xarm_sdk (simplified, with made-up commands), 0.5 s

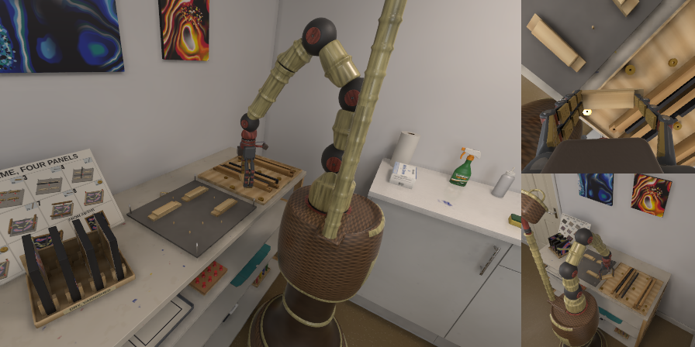R 440 -27 956, 1 -2 -100, 73 -69 2, 101. Base. Camera -107 872 1515, 41 -79 -45, -86 -50 10
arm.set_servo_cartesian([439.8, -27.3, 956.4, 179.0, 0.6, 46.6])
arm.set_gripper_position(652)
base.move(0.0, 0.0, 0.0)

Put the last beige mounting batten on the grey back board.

arm.set_servo_cartesian([439.2, 106.9, 955.6, 179.7, -0.2, 28.0])
arm.set_gripper_position(582)
